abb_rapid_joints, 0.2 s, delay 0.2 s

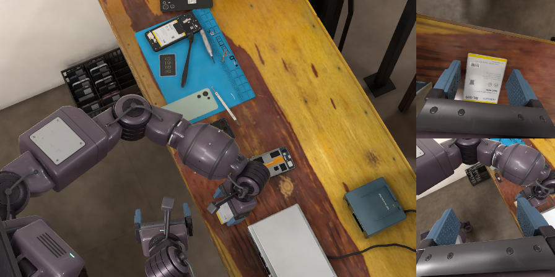R joints 120 66 -51 135 87 -55 -146, 540 22 1118, 23 77 -60, 96 -29 -2, 94. L joints 103 42 -69 76 -83 98 -123, 721 69 781, -41 0 -91, 0 100 0, 75. Torso joints 90. Camera 490 -422 2600, 14 36 -92, 91 -42 -3
T_ROB_R: MoveAbsJ [119.8,66.2,-51.0,135.4,86.9,-55.4,-146.4], vmax, fine, tool0;
T_ROB_R: g_MoveTo 94.0;
T_ROB_L: MoveAbsJ [102.6,42.3,-69.3,76.2,-83.0,98.2,-123.3], vmax, fine, tool0;
T_ROB_L: g_MoveTo 75.3;
Set_torso [89.9];

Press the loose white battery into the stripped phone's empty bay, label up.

T_ROB_L: MoveAbsJ [102.7,42.3,-69.2,76.3,-82.9,98.2,-123.2], vmax, fine, tool0;
T_ROB_L: g_MoveTo 51.8;
